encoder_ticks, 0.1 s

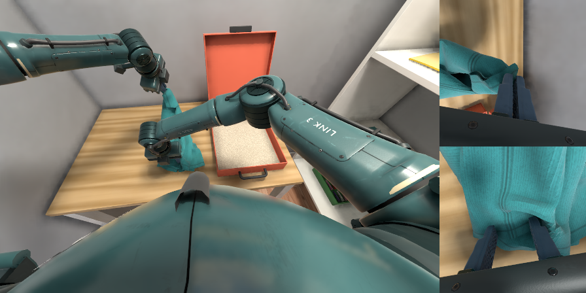R joints 83 -15 -114 68 -101 65 89, 437 144 29, 21 2 -98, 0 -100 -2, 45. L joints 103 27 -110 80 74 -58 -45, 653 141 221, 56 0 -83, 80 -26 54, 3. Torso joints 416. Base. Camera 103 -10 535, 60 -8 -80, -13 -99 0
2996,1878,751,2819,898,2790,3064,45,3218,2355,797,2955,2889,1385,1541,3,416,0,0,2048

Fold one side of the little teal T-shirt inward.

2993,1877,749,2817,897,2788,3064,45,3218,2355,797,2955,2889,1386,1542,0,416,0,0,2048
